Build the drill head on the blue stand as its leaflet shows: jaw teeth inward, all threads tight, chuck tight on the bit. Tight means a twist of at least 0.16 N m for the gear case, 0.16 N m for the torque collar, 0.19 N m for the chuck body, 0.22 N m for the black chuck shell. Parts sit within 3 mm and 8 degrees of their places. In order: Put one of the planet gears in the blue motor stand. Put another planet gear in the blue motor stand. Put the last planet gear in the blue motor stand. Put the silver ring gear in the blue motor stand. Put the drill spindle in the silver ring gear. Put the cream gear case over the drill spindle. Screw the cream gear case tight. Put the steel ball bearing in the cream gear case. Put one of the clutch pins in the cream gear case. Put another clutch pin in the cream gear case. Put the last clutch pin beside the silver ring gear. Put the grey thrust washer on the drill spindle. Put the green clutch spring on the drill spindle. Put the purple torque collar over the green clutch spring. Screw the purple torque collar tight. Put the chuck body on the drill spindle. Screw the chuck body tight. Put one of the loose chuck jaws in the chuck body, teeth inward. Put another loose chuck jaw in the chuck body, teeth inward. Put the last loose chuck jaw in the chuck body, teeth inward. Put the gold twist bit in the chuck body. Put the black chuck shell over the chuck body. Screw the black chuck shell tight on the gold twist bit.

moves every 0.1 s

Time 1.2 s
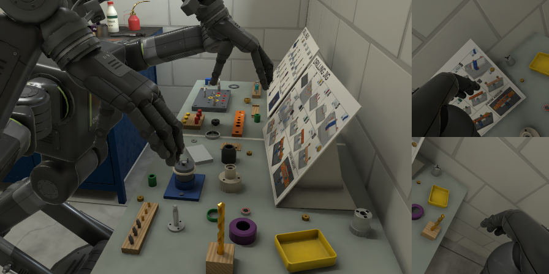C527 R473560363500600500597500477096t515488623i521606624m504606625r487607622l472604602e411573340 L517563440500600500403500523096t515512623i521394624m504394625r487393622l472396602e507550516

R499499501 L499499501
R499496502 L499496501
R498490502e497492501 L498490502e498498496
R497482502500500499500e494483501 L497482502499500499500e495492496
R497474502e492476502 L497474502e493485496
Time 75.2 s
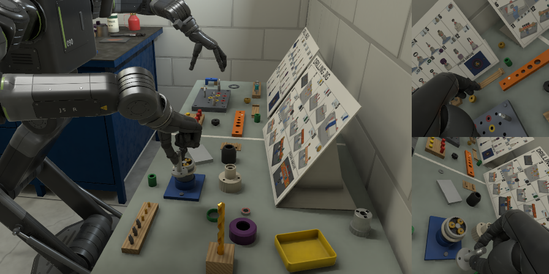C527 R483599426504600505561494579000t515536624i516558625m507545563r490542556l478542551e395547382 L499592571500600500401500513096t515512623i521394624m504394625r487393622l472396602e436542643

R503495550
R502507534
R501509516
R500505507
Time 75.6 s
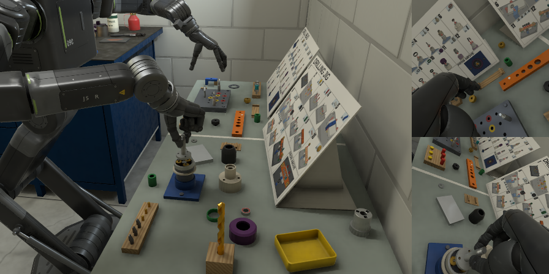C527 R484600441503600505560494580000t515536624i516558625m507545562r490542556l478542551e400550384 L499592571500600500401500513096t515512623i521394624m504394625r487393622l472396602e436542643

hold
R499499500
hold
R499500500500499499500
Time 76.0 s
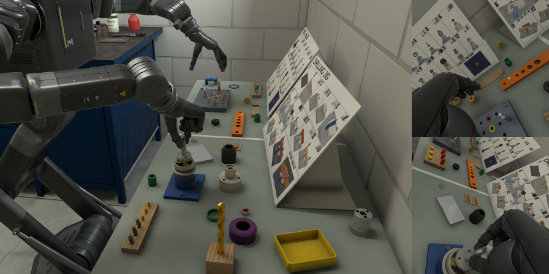C527 R484600441504600505560494579000t515536624i516558625m507545562r489542556l478542551e400550384 L499592571500600500401500513096t515512623i521394624m504394625r487393622l472396602e436542643

R499503500
R499504499500498500500
R500504499
R500502499499498500500
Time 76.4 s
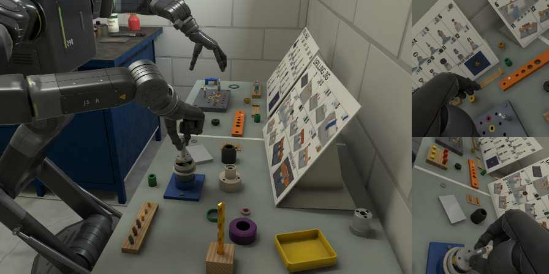C527 R484602441504600505559494581000t515536624i516558625m507545562r489542556l478542551e400551384 L499592571500600500401500513096t515512623i521394624m504394625r487393622l472396602e436542643

R500502500
R499501500
R499502501
R499501500
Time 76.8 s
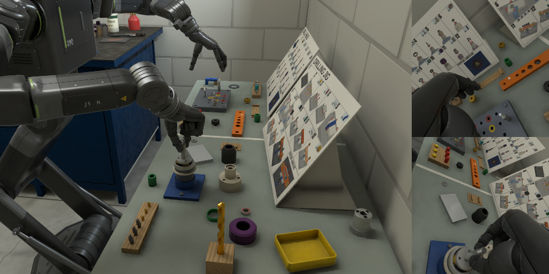C527 R484603441504600504558494581000t515536624i516558625m507545562r489542556l478542551e401551384 L499592571500600500401500513096t515512623i521394624m504394625r487393622l472396602e436542643

R500502500
R500501500
hold
hold
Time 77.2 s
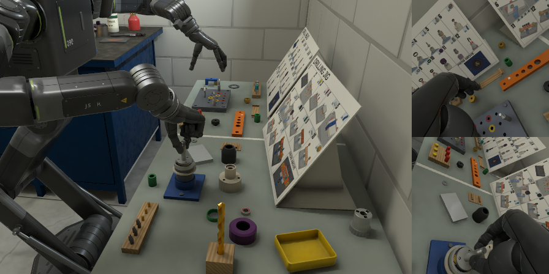C527 R484604441504600504558494581000t515536624i516558625m507545562r489542556l478542551e401551384 L499592571500600500401500513096t515512623i521394624m504394625r487393622l472396602e436542643

hold
R499499500t501506498i501494498
Rt499500500i500499500
Rt500499500i500501500
Rt500499500i500502500
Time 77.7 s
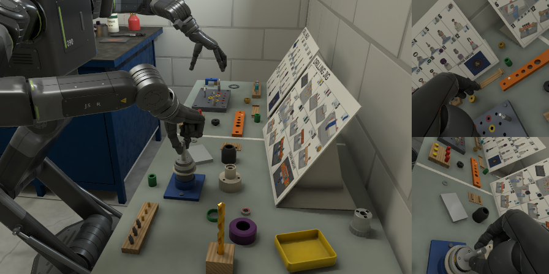C527 R484604441504600504558494581003t515534625i516559625m507545562r489542556l478542551e401551384 L499592571500600500401500513096t515512623i521394624m504394625r487393622l472396602e436542643

Rt500498500i500502500
Rt500497500i499503500
Rt500495500i499505500m500499504r500500503l500498503
Ri499504500r500499504l500499503
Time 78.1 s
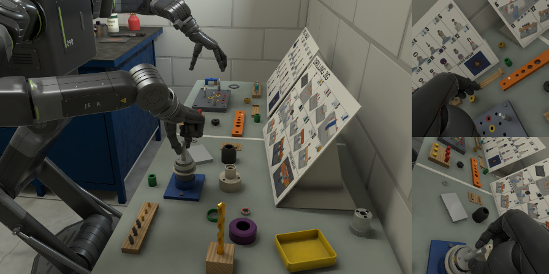C527 R484604441504600504558494581008t515530625i515564625m507544564r490542557l478541552e401551384 L499592571500600500401500513096t515512623i521394624m504394625r487393622l472396602e436542643

Rt500497500m500499508r500498507l500499503
Rm500500505l501498504
R500492500r500500504
R500479500m499500502r500500502l501499503
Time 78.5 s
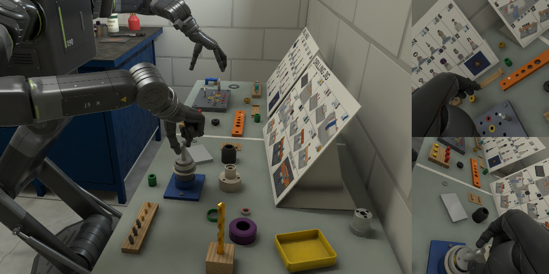C527 R484602441504600504558494581011t515529624i515565625m507544570r490541564l478539557e401551384 L499592571500600500401500513096t515512623i521394624m504394625r487393622l472396602e436542643

R508472501m499500502r500500502
R522477501499501501500l500500502
R536495502m500500502r500500502
R545516502498502502500m500500502l500500502e541512519
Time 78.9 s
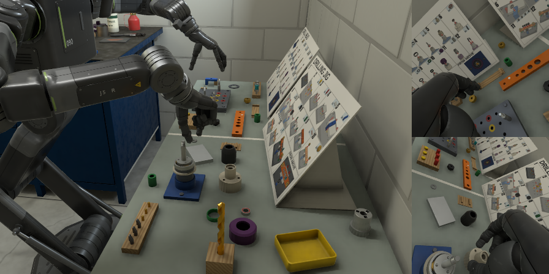C527 R493596441503600503559495581011t515529624i515565626m506543572r490540566l478539559e407551386 L499592571500600500401500513096t515512623i521394624m504394625r487393622l472396602e436542643

R547533502498502502500m500500502
R546540502497502502500
R540538501
R530530502498501500500
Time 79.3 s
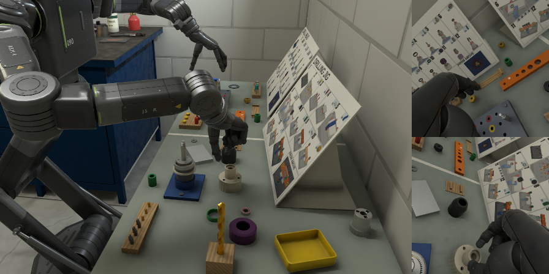C527 R510611442500600501560499580011t515529624i515565626m506543574r490541566l478539560e423558396 L500592571500600500401500513096t515512623i521394624m504394625r487393622l472396602e436542643

R519519500
hold
R502502499
R499499500
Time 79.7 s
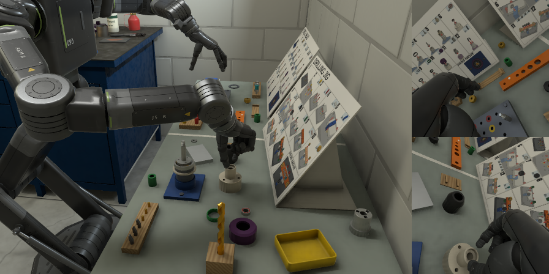C527 R513614442500600500561500579011t515529624i515565626m506543574r490541566l478539560e427560400 L499592571500600500401500513096t515512623i521394624m504394625r487393622l472396602e435542643

hold
hold
Rt500495501i500506502m500500505
Rt500483502i499519502m499502520
Rt500470501i505529501m498523542
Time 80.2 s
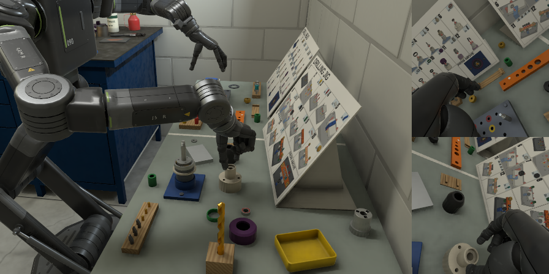C527 R513614442500600500561500579027t515518626i515578628m506543587r490541566l478539560e427560400 L499592571500600500401500513096t515512623i521394624m504394625r487393622l472396602e435542643

Rt500466498i505529498m500555545
Rt500475496i508519497m500553529
Ri505512497m502540508
Rm501518499
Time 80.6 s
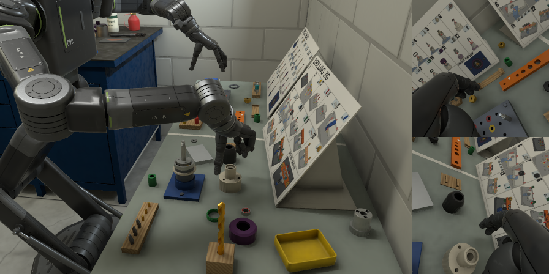C527 R513614442500600500561500579096t515489623i523604625m506601626r490541566l478539560e427560400 L499592571500600500401500513096t515512623i521394624m504394625r487393622l472396602e436542643

Rm501508499
hold
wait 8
Rt500508502i500498501m500497501
Rt500511501i500492501m500491500
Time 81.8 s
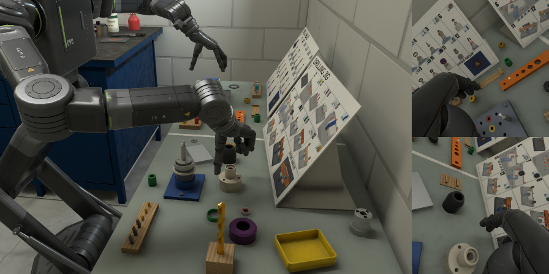C527 R513614442500600500561500579096t515491624i523605625m506604625r490541566l478539560e427560400 L499592571500600500401500513096t515512623i521394624m504394625r487393622l472396602e436542643

Rt500509501i500488501m500487500
Rt500506500i500488500m500488500
Rt500506500i500496500m500495500
Rt500502500
Rt500507501i500498501m500497500r500500499l501500499
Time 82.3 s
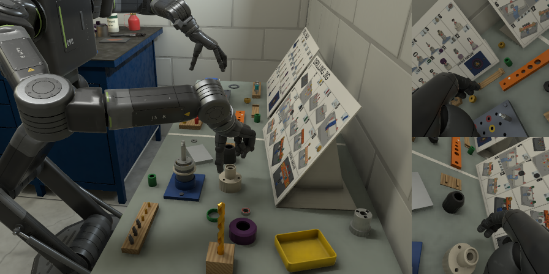C527 R513614442500600500561500579076t515502624i523593625m506592625r490541566l478539560e427560400 L499592571500600500401500513096t515512623i521394624m504394625r487393622l472396602e436542643

Rt500502500i500498500m500498500l501500500
Rt500503500i501500500m500499500
R499500500500499500500t500506500i500498500m500498500r500500499l500500499
R498501500500497500500t500499500i500499500m500501500r500499500l500500501
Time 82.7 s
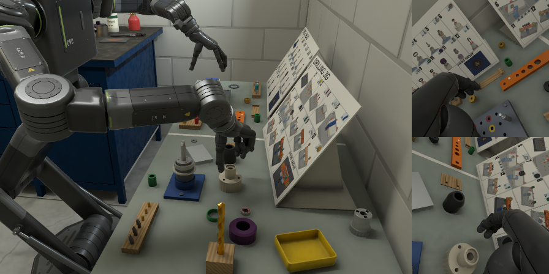C527 R513615442500600500560500580068t515507625i524591626m506589625r490540565l479539559e427560400 L499592571500600500401500513096t515512623i521394624m504394625r487393622l472396602e436542643

R498502500500495500500
R499504499500493500500m500501500r500500501l500500501
R499515500500492500500t500498500
R499527500500491500500
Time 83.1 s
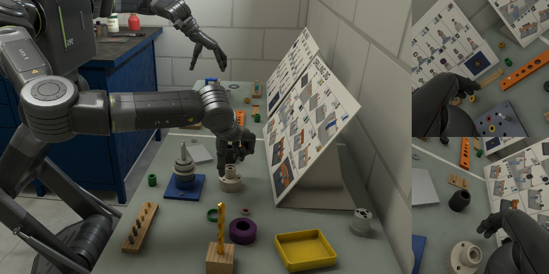C527 R513618442500600500553500585071t515504625i523590626m506591625r490540566l478539560e428562401 L499592571500600500401500513096t515512623i521394624m504394625r487393622l472396602e436542643

R498532500
R499528500
R499517500
hold
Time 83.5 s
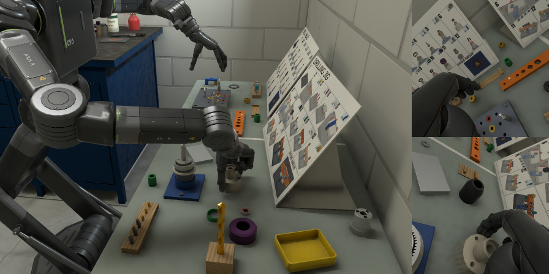C527 R513628442500600500550500587072t515503625i523590626m506591625r490540566l478539560e429567405 L500592571500600500401500513096t515512623i521394624m504394625r487393622l472396602e436542643

hold
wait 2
Rt500504500i500497500m500495500
hold
Rt500504500i500497500m500495500
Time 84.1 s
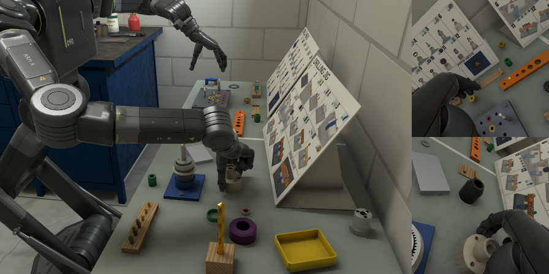C527 R513628442500600500550500587066t515506625i523588626m506587625r490540566l478539560e429567405 L499592571500600500401500513096t515512623i521394624m504394625r487393622l472396602e436542643

Rt500504500i500496500m500495500
Rt500504500m500495500
Rt500504500i500496500m500495500
Rt500504500i500496500m500495500
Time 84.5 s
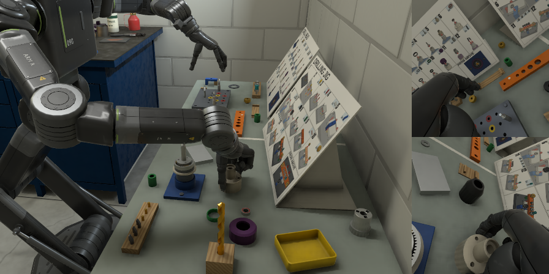C527 R513628442500600500550500587058t515510625i523584626m506582625r490540566l478539560e429567405 L499592571500600500401500513096t515512623i521394624m504394625r487393622l472396602e436542643

Rt500504500i500496500m500499500
Rt500499500i500496500
Ri500495500m500501500
Rt500502500i500499500m500498500
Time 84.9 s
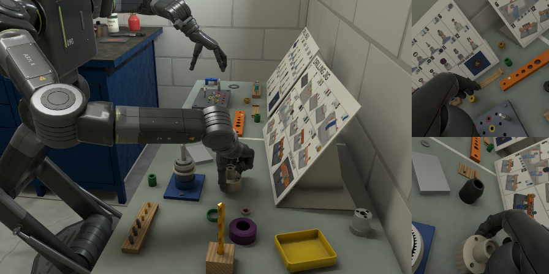C527 R513628442500600500550500587056t515509625i524579626m506581625r490540566l478539560e429567405 L499592571500600500401500513096t515512623i521394624m504394625r487393622l472396602e436542643

Rt501512499i500497499m500495499r500500498l501500498
Rt501520498i500494499m500491498r500500497l501500497
Rt501522497i499491499m500490498
Rt501521497i499489499m500488498r500500497l501500497
Rt501521497r500500497
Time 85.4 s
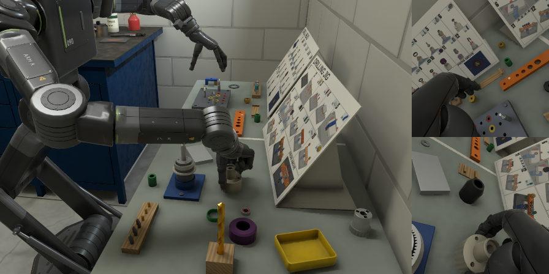C527 R513628442500600500550500587052t515513624i524580625m506580625r490540563l479539557e429567405 L499592571500600500401500513096t515512623i521394624m504394625r487393622l472396602e436542643

Rl501500498
Rr500500497l500500498
hold
Rm500489497r500501497l500500498
hold
